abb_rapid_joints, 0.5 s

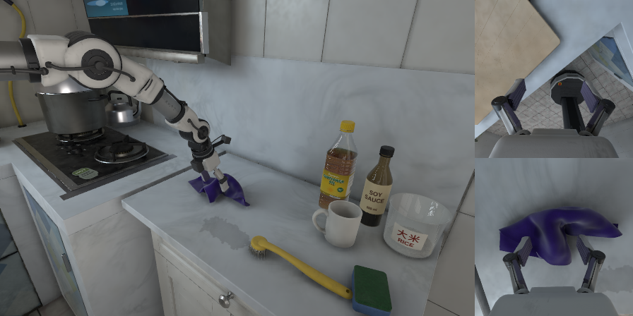R joints 97 52 50 -9 -25 2, 520 -779 39, 23 -25 -94, -74 -67 0, 80. L joints 117 0 68 0 -49 0, 680 247 188, 0 0 -100, 0 -100 0, 96. Torso joints 712. Camera -262 -792 497, 90 -7 -42, -7 -100 1
T_ROB_R: MoveAbsJ [97.4,52.3,50.0,-8.8,-24.9,2.2], vmax, fine, tool0;
T_ROB_R: g_MoveTo 80.2;
T_ROB_L: MoveAbsJ [116.8,0.1,67.8,0.0,-48.8,-0.1], vmax, fine, tool0;
T_ROB_L: g_MoveTo 96.0;
Set_torso [712.4];

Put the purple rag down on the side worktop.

T_ROB_R: MoveAbsJ [116.7,58.9,64.6,-44.9,-26.2,26.4], vmax, fine, tool0;
